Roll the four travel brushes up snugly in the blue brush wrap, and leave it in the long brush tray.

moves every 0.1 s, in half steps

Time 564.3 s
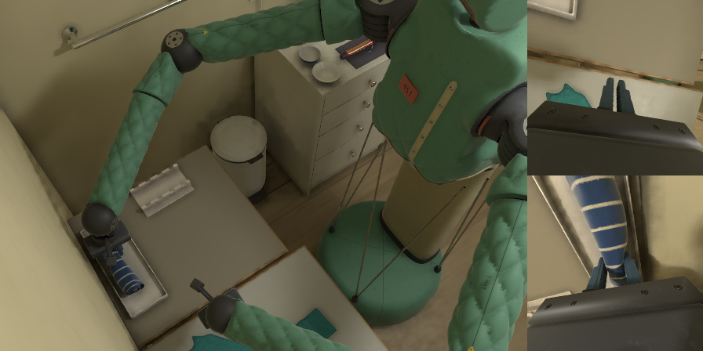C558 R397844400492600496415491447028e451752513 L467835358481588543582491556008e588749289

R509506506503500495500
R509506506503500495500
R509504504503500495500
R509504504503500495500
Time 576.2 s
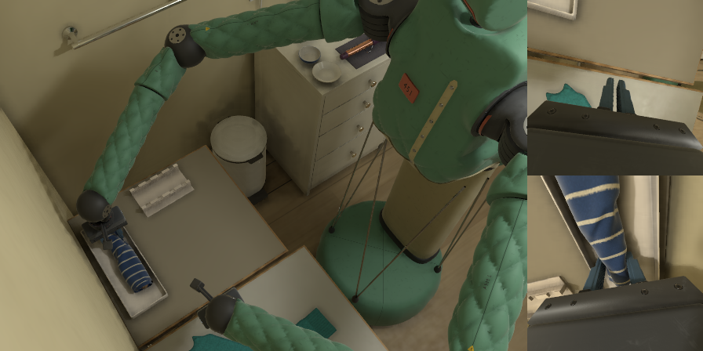C558 R392851417498600500415498447036e453755520 L467834358481588543582491556008e588749289

hold
R502496500500500500508
R502496500500500500513
R500496498
R501496496500500502513
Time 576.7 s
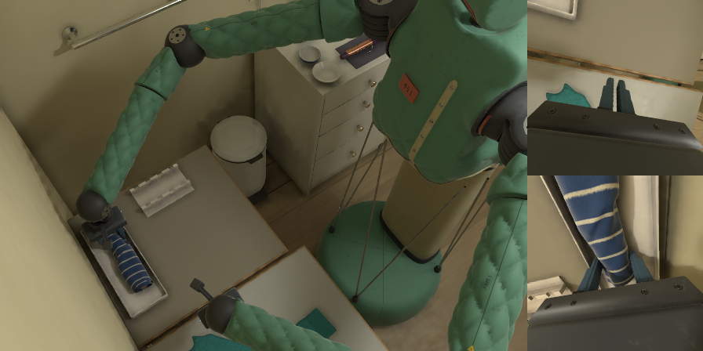C558 R392851417498600500415498447049e453755520 L467834359481588543582491556008e588749289

R501494496
hold
R500488500
R500484500e497498477
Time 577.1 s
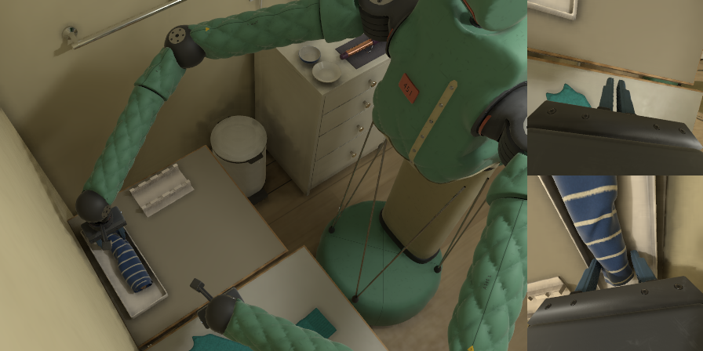C558 R392851416498600500415498447054e452755520 L467835359481588543582491556008e588749289

R502476498
R502472498500500500504
R500466500
R502466500500500500508
